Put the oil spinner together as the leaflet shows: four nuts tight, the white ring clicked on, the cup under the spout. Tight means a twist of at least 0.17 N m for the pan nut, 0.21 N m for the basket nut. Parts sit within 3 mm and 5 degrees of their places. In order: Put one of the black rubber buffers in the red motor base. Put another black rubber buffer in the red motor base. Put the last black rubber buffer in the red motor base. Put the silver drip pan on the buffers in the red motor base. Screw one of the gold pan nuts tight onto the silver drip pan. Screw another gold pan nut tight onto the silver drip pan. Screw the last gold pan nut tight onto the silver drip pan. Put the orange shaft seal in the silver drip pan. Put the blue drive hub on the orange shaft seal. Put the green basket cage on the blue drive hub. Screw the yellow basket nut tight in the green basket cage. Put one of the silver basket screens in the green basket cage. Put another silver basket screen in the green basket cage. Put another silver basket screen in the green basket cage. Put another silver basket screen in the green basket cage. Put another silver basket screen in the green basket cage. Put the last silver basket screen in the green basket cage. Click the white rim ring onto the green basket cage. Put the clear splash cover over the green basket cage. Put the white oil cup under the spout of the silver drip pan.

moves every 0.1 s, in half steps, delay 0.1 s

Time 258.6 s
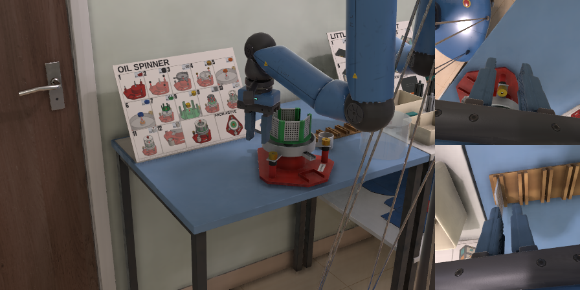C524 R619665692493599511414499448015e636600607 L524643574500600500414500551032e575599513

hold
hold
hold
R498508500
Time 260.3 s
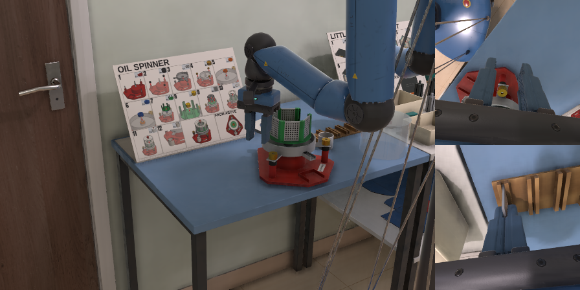C524 R620675693493599512413500451003e635600609 L524643573500600500414500551032e575599513

hold
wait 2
R500484498
R499468496
R487458484
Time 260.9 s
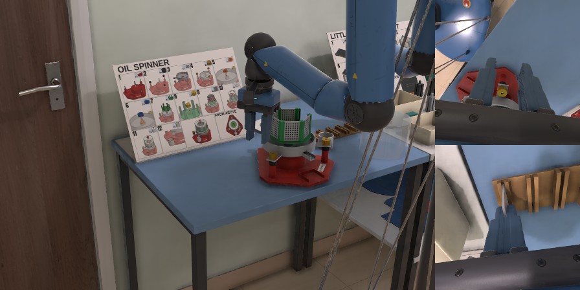C524 R620672693493599512413500451002e635600608 L524643574500600500414500551032e575599513

R469452467
R450448443
R432446424
R424446413
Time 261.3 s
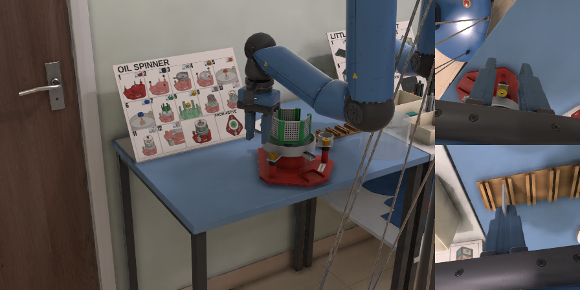C524 R612662684494599513413501451002e637600601 L524643574500600500414500551032e575599513

R421448412
R417450410
R417452410
R417454410
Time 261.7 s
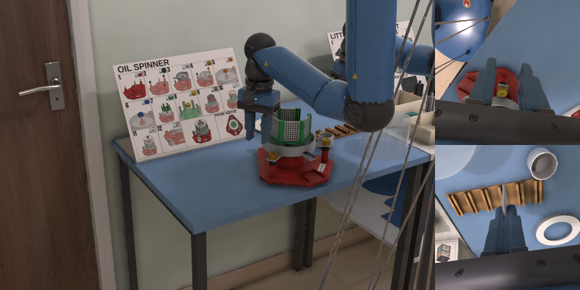C524 R594650664494599513413501451002e644598593 L524643573500600500414500551032e575599513

R415456409
R413458409
R413460409498498500500
R418462414
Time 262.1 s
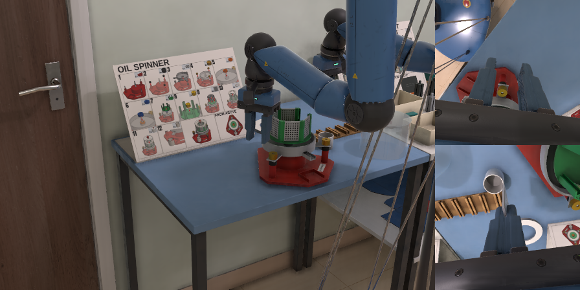C524 R576640645494599513413501451002e649599598 L524643573500600500414500551032e575599513

R426468425
R447478447
R467486468
R483494485
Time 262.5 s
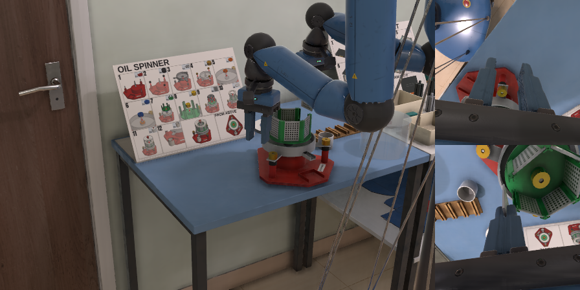C524 R562634630494599513413501450002e641600604 L524643573500600500414500551032e575599513

hold
hold
hold
R500506498
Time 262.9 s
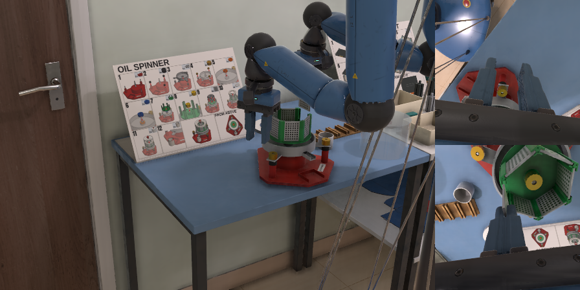C524 R561634629493599512413500450002e639600605 L524643573500600500414500551032e575599513

R500514498
R500518500
R502522500
R502530500498500502500
